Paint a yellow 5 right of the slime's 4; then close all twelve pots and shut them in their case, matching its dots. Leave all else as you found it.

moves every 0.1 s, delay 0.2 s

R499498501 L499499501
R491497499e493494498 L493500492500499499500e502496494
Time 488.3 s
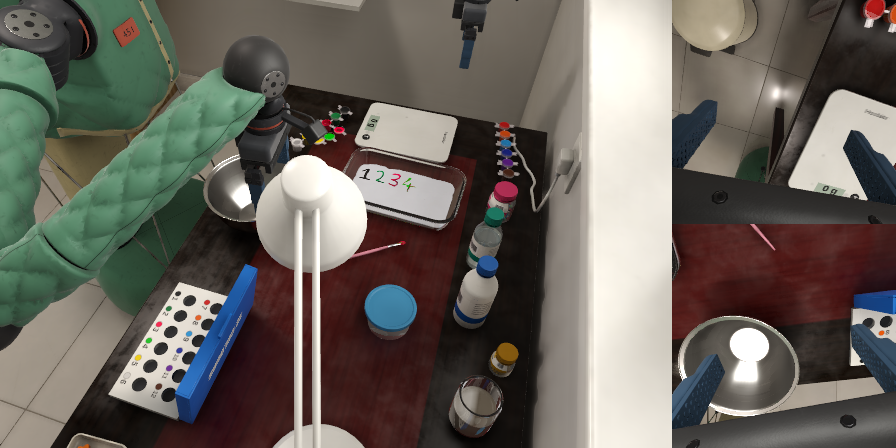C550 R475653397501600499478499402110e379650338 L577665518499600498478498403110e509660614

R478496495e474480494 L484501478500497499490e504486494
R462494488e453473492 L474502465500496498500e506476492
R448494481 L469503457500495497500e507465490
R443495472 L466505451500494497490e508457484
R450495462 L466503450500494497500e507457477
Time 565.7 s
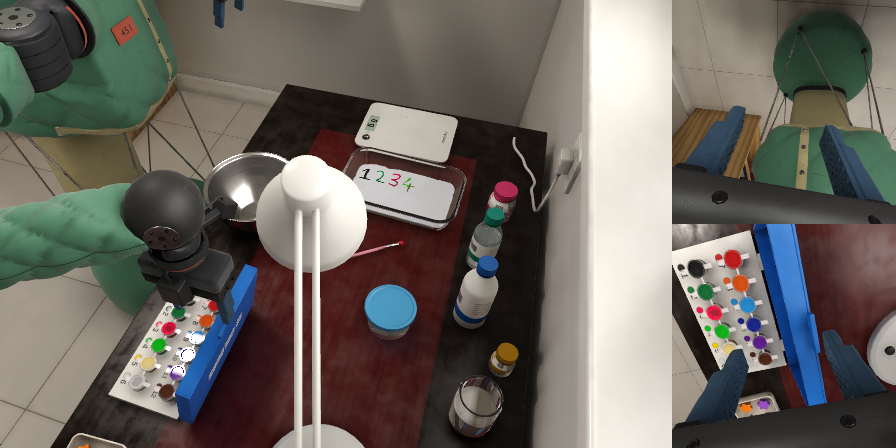C550 R456662343501600501595499468066e331629336 L440646526477595519451506413066e494575633

R505504498
R510511496
R508518498
R501523500500500500492
R492519503
R485512506500500500484
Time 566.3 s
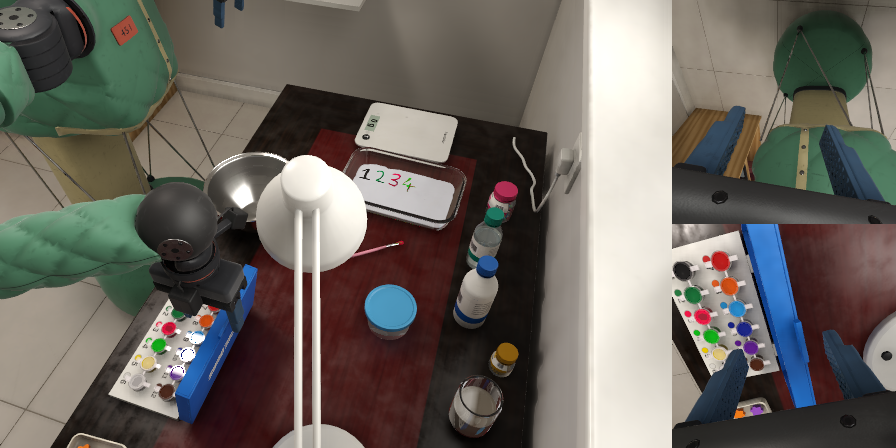C550 R459667342501600501595499468066e334630336 L440646526477595519451506413066e494575633

R480508508
R477507510
R477507509
R479508508
R479510508
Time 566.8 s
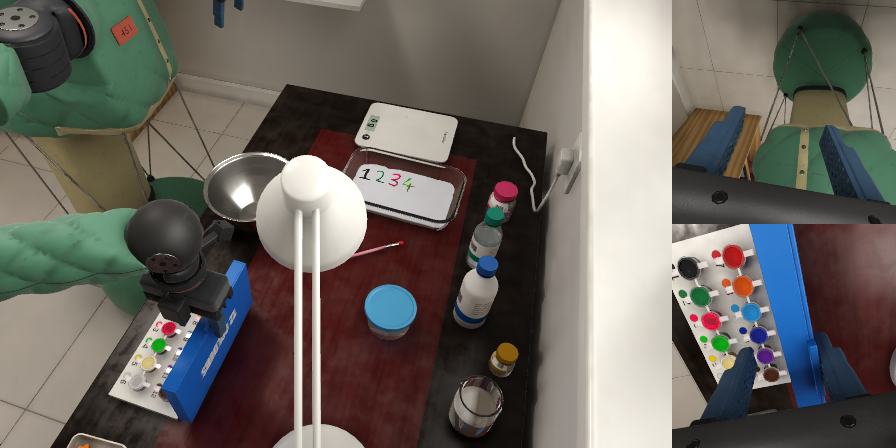C550 R451675345501600501595499468050e325629338 L440646526477595519451506413066e494575633

R478509507e483502504
R477505508e481500506
R476502508e481498506
R477505509
R479508510
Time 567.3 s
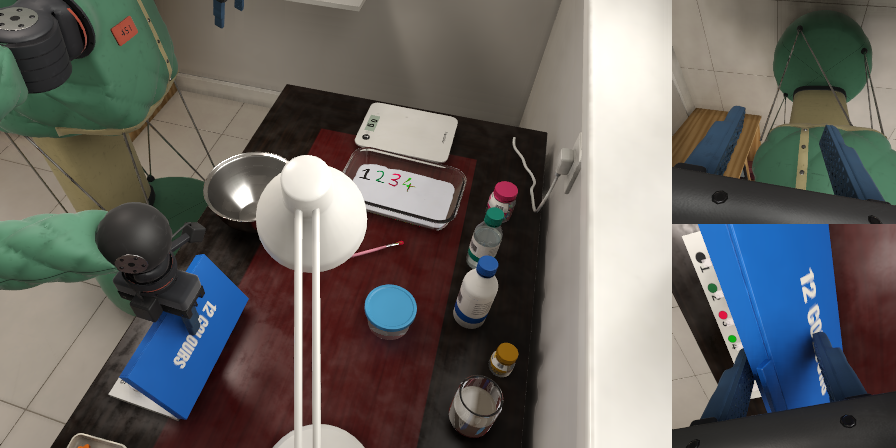C550 R440680348501600501595499468050e313628341 L440646526477595519451506413066e494575633

R481513508
R483516506
R485517504
R489516504
R493513503
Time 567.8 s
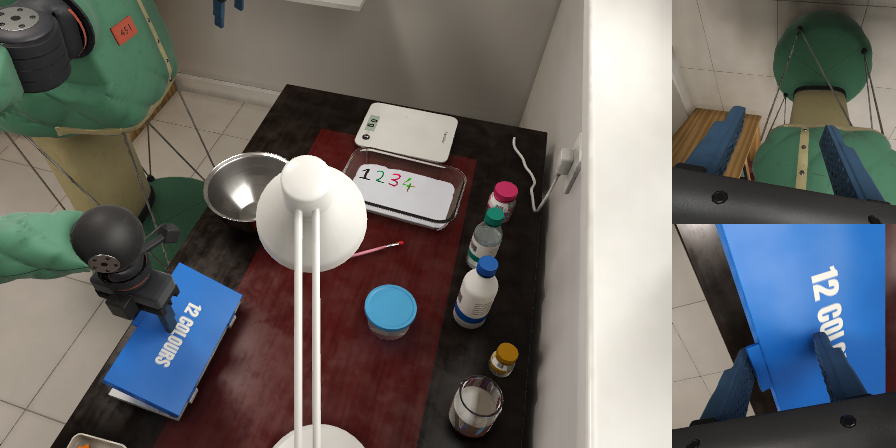C550 R429686352501600501595499468050e302626345 L440646526477595519451506413066e494575633

R495509503
R496507503
R497506502
hold
hold
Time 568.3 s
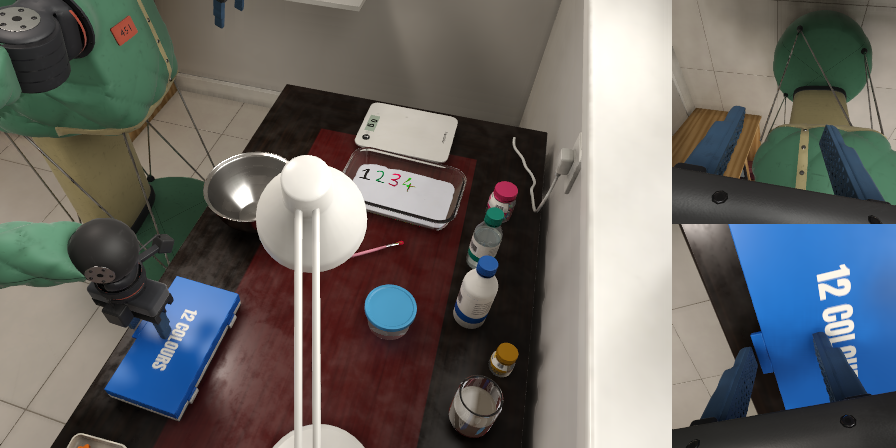C550 R425694353501600501595499468050e299624346 L440646526477595519451506413066e494575633

hold
R499492501500500501500
R498481501500500501517e502503499
R499468501e501504499
R499459501500500500540e503504498
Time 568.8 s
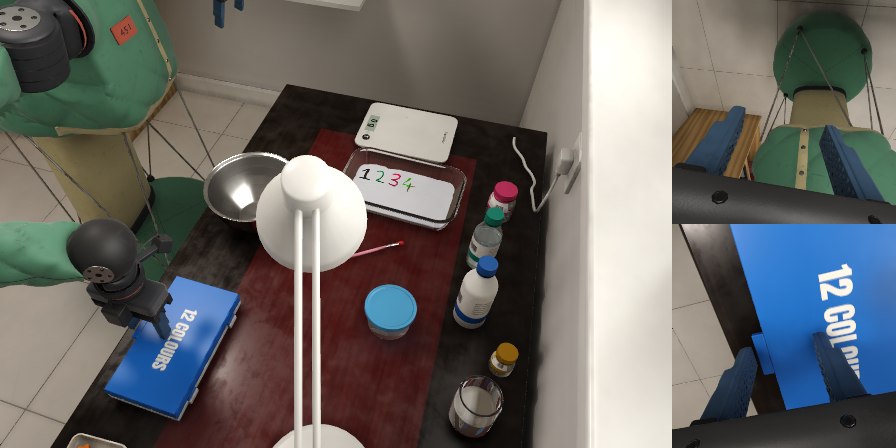C550 R425693353502600501595499468050e298624346 L440646526477595519451506413066e494575633

R500460501500500500535e505502498
R500464501500500500531e508501497
R500466503
R501462503
R500478503
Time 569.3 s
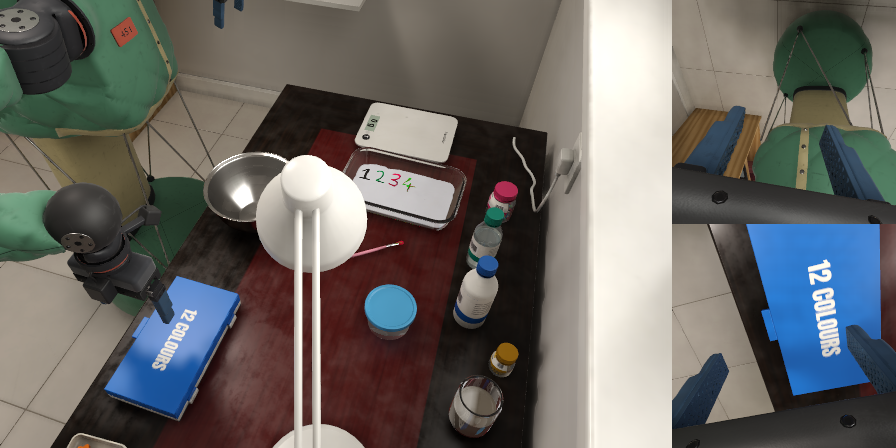C550 R424675353501600501595499468110e298626347 L440647526477595519451506413066e494576634

hold
R499498501
hold
hold
hold
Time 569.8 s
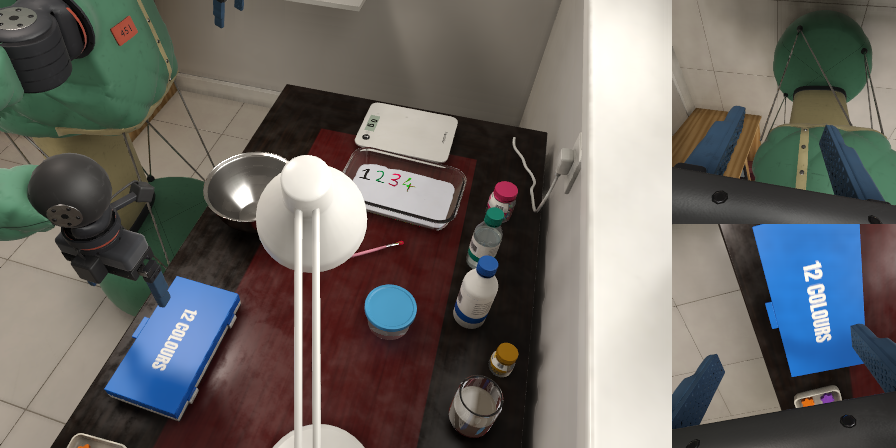C550 R425665354501600501595499468110e299626346 L440646526477595519451506413066e494575633

hold
R499498501
hold
hold
hold
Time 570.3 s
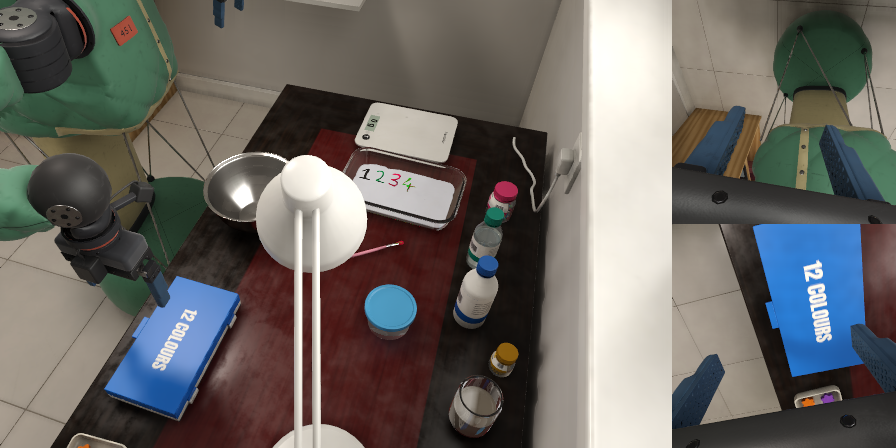C550 R425665354501600501595499468110e299626346 L440646526477595519451506413066e494575633

hold
hold
hold
hold
hold
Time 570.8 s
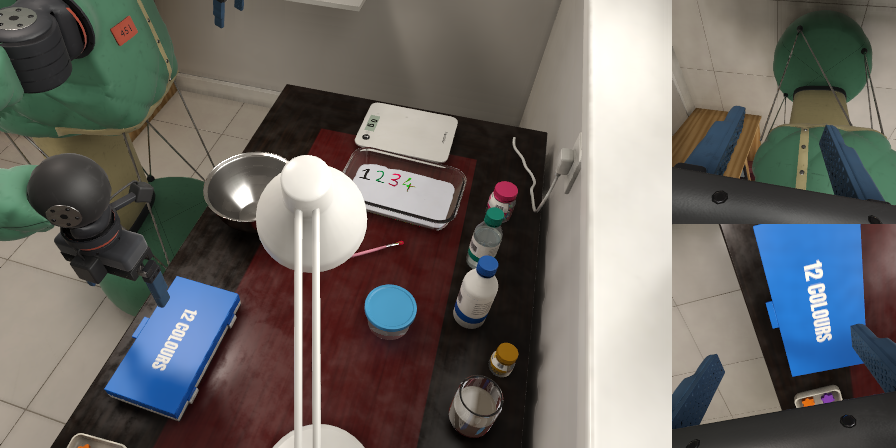C550 R425665354501600501595499468110e299626346 L440646526477595519451506413066e494575633

done
